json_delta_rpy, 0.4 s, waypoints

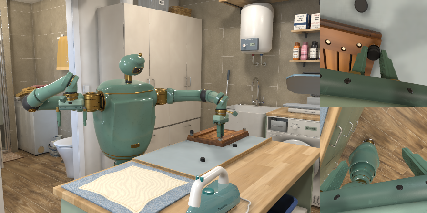R 267 -420 212, 0 0 -100, -50 -87 0, 110. L 487 391 83, 0 0 -100, 24 -97 0, 25. Base. Camera 1649 -881 497, -80 58 -14, 58 81 0

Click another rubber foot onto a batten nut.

{"right": {"position": {"x": 0.1, "y": -0.2, "z": -0.1}}, "left": {"position": {"x": 0.3, "y": -0.5, "z": -10.9}, "rotation": {"roll": 0.0, "pitch": -0.1, "yaw": 0.0}, "grip": 0.00}, "base": {"forward": 0.0, "left": 0.1, "turn_left": 0.0}}
